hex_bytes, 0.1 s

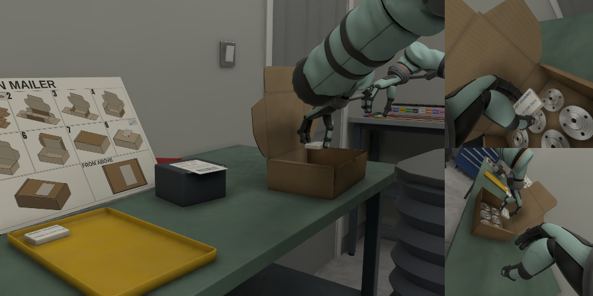R 443 109 1205, -20 98 -6, -93 -21 -29, 44, tips 13 11 105, 18 68 105, 4 67 105. L 240 177 1060, 0 100 -2, 74 -1 -67, 34, tips 12 -15 104, 17 -62 105, 4 -62 105. Base. Camera 276, 0 18 98, 100 0 0

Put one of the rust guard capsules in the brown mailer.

80080080080080080074B80080080080080080080080080087D7DE8A7800800800C17800800800800800800800800800800800800
